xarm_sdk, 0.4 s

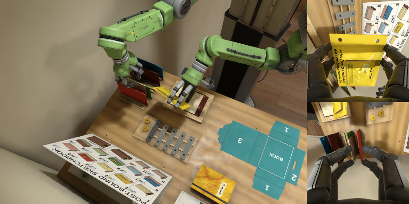R 503 -206 228, -9 1 -100, 99 7 -9, 20, tips 18 -18 147, 18 17 146, -18 17 146, -18 -18 146. L 438 -20 151, 81 0 -59, 59 7 81, 102, tips 18 60 147, 18 -58 147, -18 -58 147, -18 59 147. Base. Camera 779 252 1014, -28 -36 -89, -66 75 -9
right.set_servo_cartesian([503.0, -205.8, 228.3, -174.6, -0.8, 94.2])
right.set_gripper_position(134)
right.move_thumb(18.5, -18.5, 146.8)
right.move_index(18.4, 17.4, 146.2)
right.move_middle(-18.4, 17.4, 146.4)
right.move_ring(-18.4, -18.1, 146.4)
left.set_servo_cartesian([437.5, -19.8, 151.2, 126.3, 3.0, 92.5])
left.set_gripper_position(687)
left.move_thumb(18.4, 59.9, 147.0)
left.move_index(18.4, -58.0, 147.1)
left.move_middle(-18.4, -58.0, 146.9)
left.move_ring(-18.4, 59.2, 147.1)
base.move(0.0, 0.0, 0.0)

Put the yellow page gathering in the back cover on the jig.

right.set_servo_cartesian([505.2, -233.7, 220.3, -176.9, -0.6, 97.8])
right.set_gripper_position(136)
right.move_thumb(18.5, -18.6, 146.3)
right.move_index(18.4, 17.6, 146.2)
right.move_middle(-18.4, 17.6, 145.9)
right.move_ring(-18.4, -18.2, 146.3)
left.set_servo_cartesian([414.2, -13.2, 142.8, 142.3, 2.4, 96.1])
left.set_gripper_position(585)
left.move_thumb(18.4, 41.1, 148.2)
left.move_index(18.4, -29.0, 147.1)
left.move_middle(-18.4, -28.3, 147.0)
left.move_ring(-18.4, 29.7, 147.9)
base.move(0.1, -0.1, 0.0)
